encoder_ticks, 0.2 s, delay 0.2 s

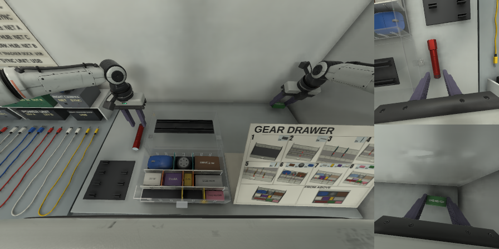R joints 93 44 -124 43 116 -49 0, 660 -505 46, 36 -4 -93, -11 -99 1, 63. L joints 92 41 -105 88 92 -77 -134, 512 231 52, 0 0 -100, 0 100 0, 42. Torso joints 393. Base. Head 0 52. Camera 145 0 515, 62 0 -79, 0 -100 0
3106,2546,633,2533,3368,1488,2047,63,3090,2512,858,3046,3093,1177,529,42,393,0,0,2048,2049,2639

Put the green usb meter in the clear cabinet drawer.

3202,2620,664,2739,3215,1438,2213,57,3096,2509,845,3045,3098,1187,529,42,396,0,0,2048,2050,2639
